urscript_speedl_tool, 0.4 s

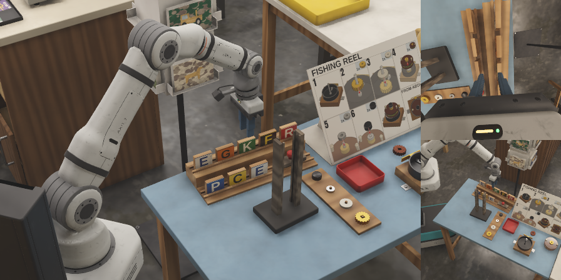R 63 1243 1598, 0 100 -1, -46 1 89, 31. Base. Camera 2177, -2 63 78, 100 3 0

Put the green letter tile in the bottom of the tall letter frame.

speedl(in_tool([-0.027, 0.048, 0.054, 0.00, 0.00, 0.04]), a=5)
rq_move(184)
set_base([0.000, 0.000, 0.000])
